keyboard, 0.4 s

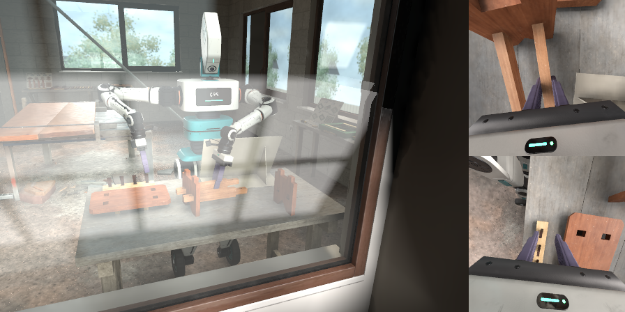R -434 558 1517, 13 99 4, 34 -1 -94, 44. L -79 596 1404, -23 97 -12, -46 0 89, 24. Base. Camera 668, 1 30 95, 100 -2 0

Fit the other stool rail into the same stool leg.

R> a9 f4 w10 q1 L> x24
